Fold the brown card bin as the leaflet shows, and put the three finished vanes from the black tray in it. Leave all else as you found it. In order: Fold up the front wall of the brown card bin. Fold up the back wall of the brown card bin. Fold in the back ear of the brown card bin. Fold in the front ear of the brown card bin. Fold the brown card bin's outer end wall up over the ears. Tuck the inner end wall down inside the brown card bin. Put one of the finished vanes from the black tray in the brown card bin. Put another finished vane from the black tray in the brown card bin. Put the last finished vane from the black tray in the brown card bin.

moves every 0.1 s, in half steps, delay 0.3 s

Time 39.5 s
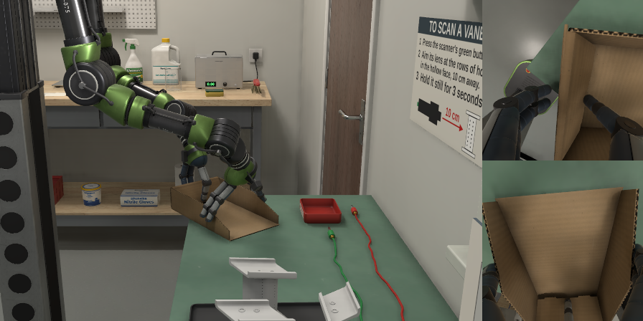C517 R494637592488598517422501438126t500404631i512596633m488597632e408550578 L465638628501600499561499421048t500540646i512475647m488475647e387550687

Lt500500499i500505500m500505500
Lt500500499i500505500m500505500
Lt500499500i500505500m500505500
Lt500499501i500505500m500505500
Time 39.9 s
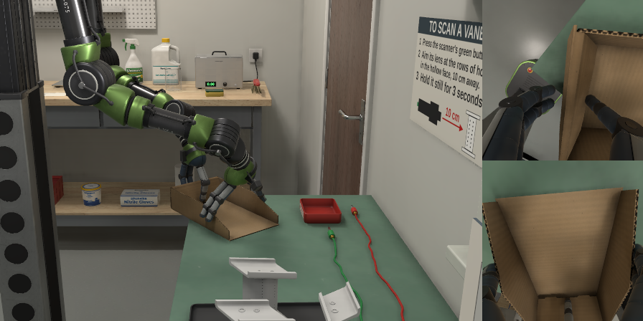C517 R494637592488598517422501438126t500404631i512596633m488597632e407550578 L464638630500600499561500421044t500543646i512481647m488481647e386550687

Li500505500m500505500
Lt500499500i500505500m500505500
L499500501499500499500t500500499i500505500m500505500
L499500501497500497500t500500499i500505500m500505500
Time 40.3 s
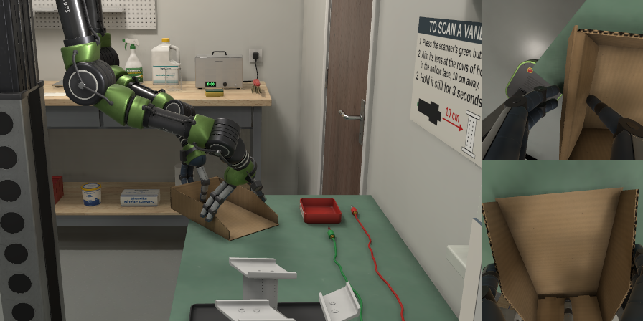C517 R494637592488598517422501438126t500404631i512596633m488597632e408550578 L464638630500600499561500421040t500545646i512487647m488487647e386550687

L497500503496500496500t500499500i500503500m500503500
L497498503496500496500t500493500i500503498m500503498
L497498503496500496500
L497498500496500496500t500492500i500503498m500503498
